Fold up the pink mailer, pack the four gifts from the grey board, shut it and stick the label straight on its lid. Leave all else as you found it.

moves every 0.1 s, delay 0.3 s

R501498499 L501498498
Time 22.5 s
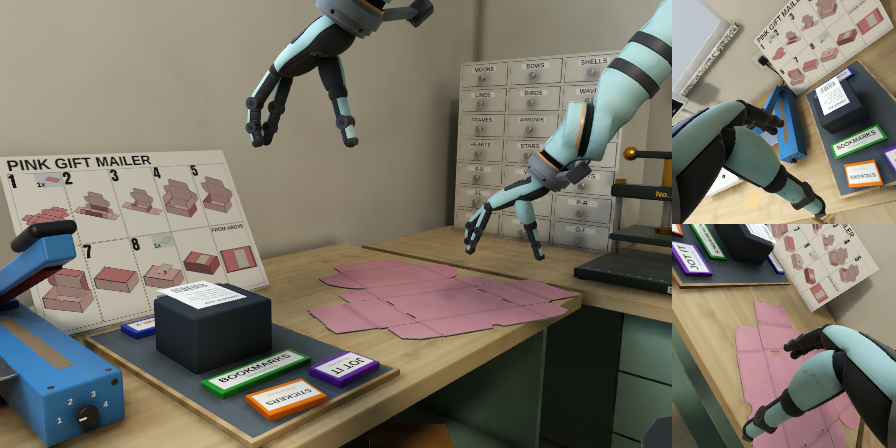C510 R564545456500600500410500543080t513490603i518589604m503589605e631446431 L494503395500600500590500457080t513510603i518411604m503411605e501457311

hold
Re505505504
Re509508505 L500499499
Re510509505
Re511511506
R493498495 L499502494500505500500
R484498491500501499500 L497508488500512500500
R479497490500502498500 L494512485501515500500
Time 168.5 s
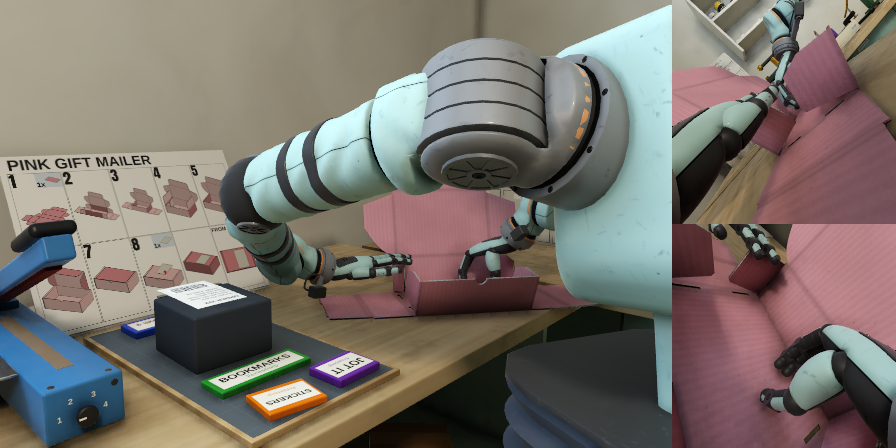C510 R567575506484598491431496572026t513520604i517559605m504558605e659506485 L522577498552582525426558466025t546413563i523379581m504371585e478520418

L501502495i500500499
L501502495i500501500m500503504
L501502495
L501502495i500501500
L501502496i500501500m500502502
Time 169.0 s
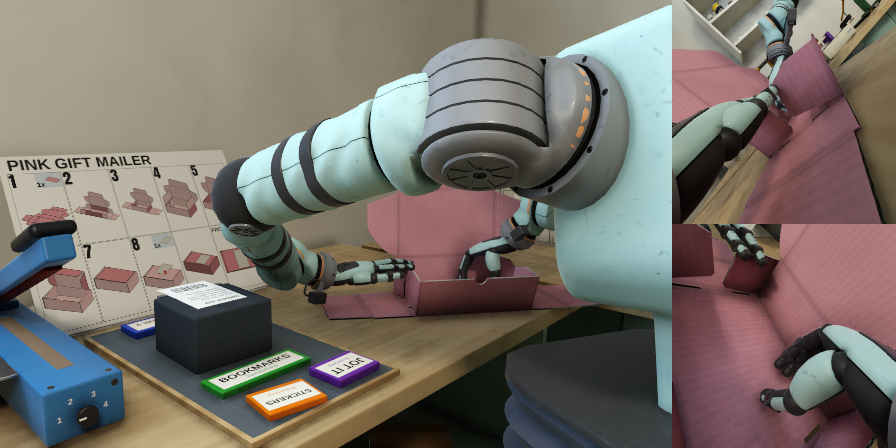C510 R567575506484598491431496572026t513520604i517559605m504558605e659506485 L522578494553582524426558466025t546413563i523380582m503372586e476520416

L501502496
Li500497496
L500501500
hold
Lm500501501
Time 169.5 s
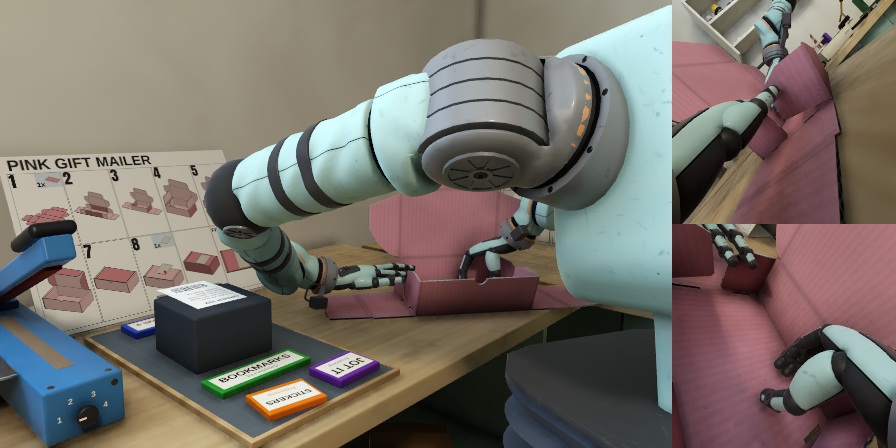C510 R567575506485598491431496572026t513520604i517559605m504558605e659506485 L523580492553582524426558467022t546413563i522384587m503372587e475521414

L500500500i500497496m500501501
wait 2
L500500500m500501501
L500501500
hold
L501501500
L501501500m500502503
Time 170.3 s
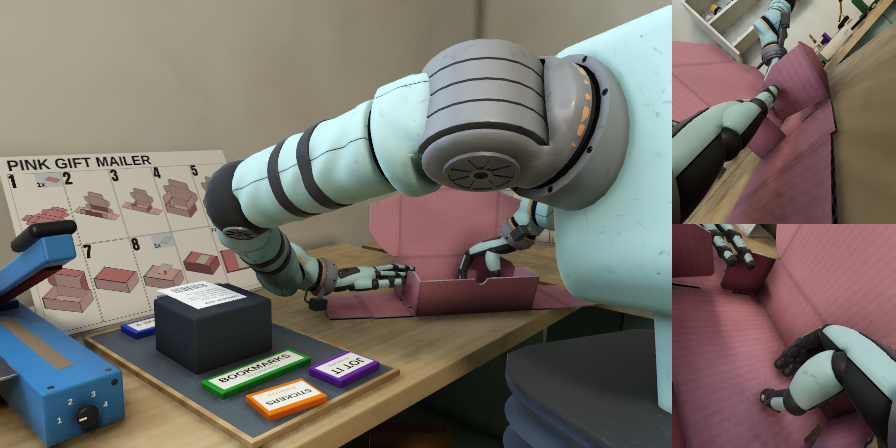C510 R567575506485598491431496572026t513520604i517559605m504558605e659506485 L523580492553582524425558467024t546413563i522382585m504371585e475521415

L501500499497500499500
L501499496492500497500m500502503
L502498495488501496500
L503498495487501496500i500501500
L503497495487500496500i501498497m499502503
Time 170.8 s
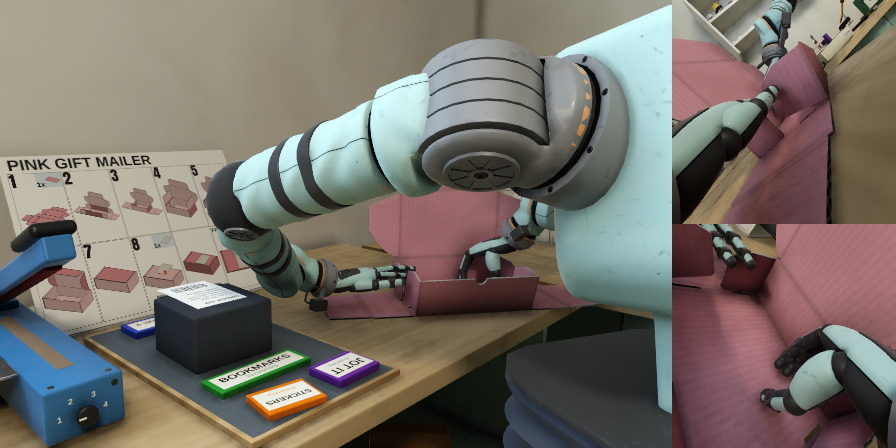C510 R567575506484598491431496572026t513520604i517559605m504558605e659506485 L523580491555581519427558464024t546413563i522382585m504370585e476521415

L503496494487500495500m499503504
L502497494487501495500
L502497495487501495500i500497496m499505505
L503496496486501495500m499505506
L503495496486501496500m498505505
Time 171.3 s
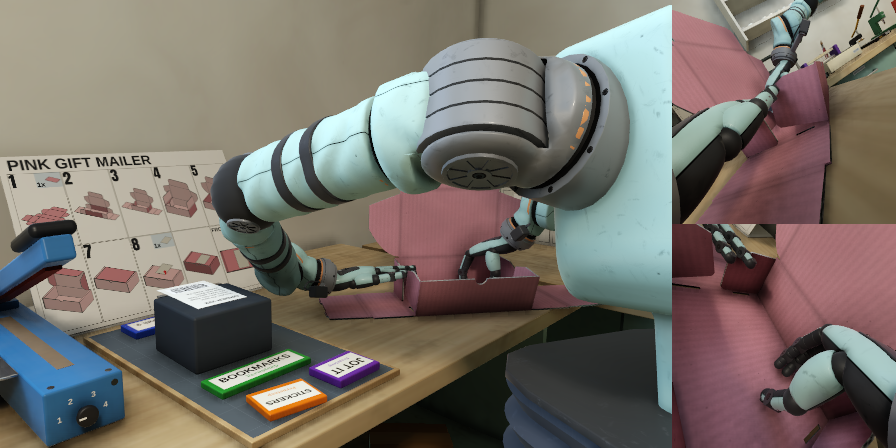C510 R567575506485598491431496572026t513520604i517559605m504558605e659506485 L525579487562578500432554451024t546413563i522382585m504370585e477519418

L502496497489501497500m498502501
Lm498504503
Lm498501500
L500499500m498501501
Lm498501501
